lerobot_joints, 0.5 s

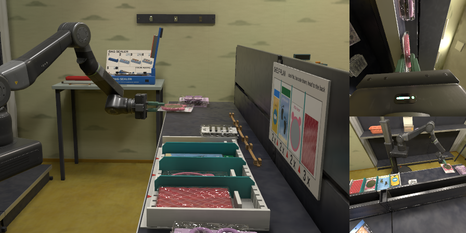R joints 9 73 57 74 -71 42, 715 -324 10, 28 -96 0, 0 0 100, 14. Torso joints 479. Base. Camera -819 -1061 342, 89 39 -22, 40 -92 0
{"j1.pos": 8.8, "j2.pos": 72.8, "j3.pos": 56.9, "j4.pos": 73.5, "j5.pos": -71.0, "j6.pos": 42.4, "grip.pos": 13, "t1.pos": 478.6, "forward.pos": 0.0, "left.pos": 0.0, "turn_left.pos": 0.0}

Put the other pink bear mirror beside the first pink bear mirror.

{"j1.pos": 9.5, "j2.pos": 66.8, "j3.pos": 61.4, "j4.pos": 73.5, "j5.pos": -70.1, "j6.pos": 41.0, "grip.pos": 9, "t1.pos": 478.6, "forward.pos": 0.1, "left.pos": -0.1, "turn_left.pos": 0.0}
